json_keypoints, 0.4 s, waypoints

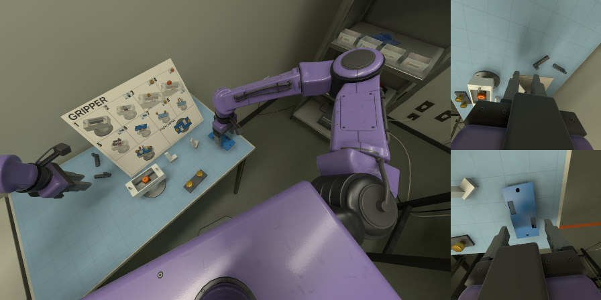R 473 -203 52, 0 0 -100, 38 -92 0, 76. L 464 321 131, 23 -9 -97, 90 40 18, 28. Camera 110 -29 627, 45 -22 -86, -44 -90 0
{"right": {"points": [472.2, -202.9, 172.2, 454.2, -158.5, 52.2, 490.8, -247.3, 52.3]}, "left": {"points": [436.6, 331.9, 247.1, 485.7, 331.1, 135.0, 442.8, 311.8, 126.6]}}

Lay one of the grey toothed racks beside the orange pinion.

{"right": {"points": [472.5, -203.8, 172.4, 454.0, -159.2, 52.6, 490.5, -248.0, 52.3]}, "left": {"points": [497.2, 322.7, 193.5, 545.0, 330.9, 81.2, 526.7, 286.7, 80.4]}}
